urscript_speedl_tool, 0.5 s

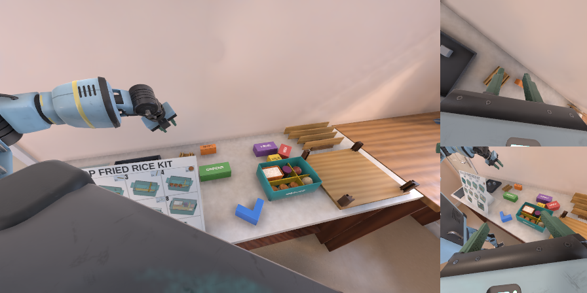R 411 199 161, -70 50 52, 59 -1 81, 110. L -223 372 529, 2 83 55, 80 -34 49, 40. Base. Camera 1445, 0 68 73, 100 0 0

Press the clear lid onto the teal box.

speedl(in_tool([0.000, 0.000, 0.000, 0.00, 0.00, 0.00]), a=5) # right
rq_move(0) # right
speedl(in_tool([0.152, -0.222, -0.012, 0.22, 0.18, -0.54]), a=5) # left
rq_move(162) # left
set_base([0.000, 0.000, 0.000])
